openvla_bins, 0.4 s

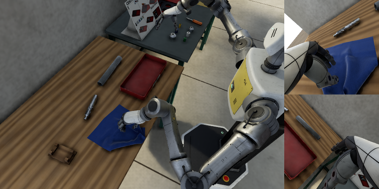R 155 -415 1276, -5 62 78, -98 -16 7, 104, tips 9 -10 133, 25 112 135, 7 113 135, -11 113 131. L -67 164 1044, -14 63 76, 99 10 10, 30, tips 15 -27 134, 25 -74 136, 7 -74 135, -12 -74 132. Base. Camera 1803, 5 -62 -78

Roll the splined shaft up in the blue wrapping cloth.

128 128 128 128 128 128 255 128 128 128 128 128 128 128 128 128 128 128 128 93 113 138 124 168 162 74 128 128 128 128 128 128 128 128 128 128 128 128 128 128 128
